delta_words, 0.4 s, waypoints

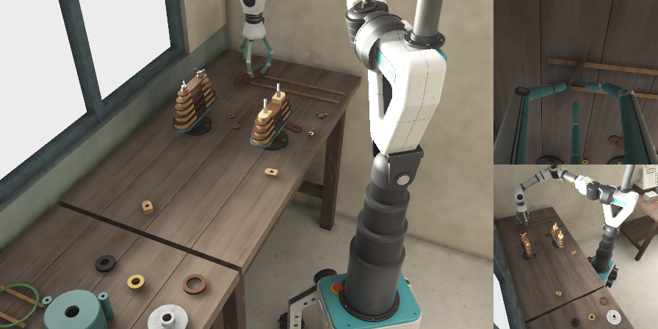R 4 995 1788, 0 100 0, 64 0 -76, 45, tips 0 -29 200, 25 14 200, -25 15 199. Base. Camera 1051, -2 63 78, 100 3 0

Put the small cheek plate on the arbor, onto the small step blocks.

R right 1 down 16 near 2 tipaway 0t500501500i499500500m500500500
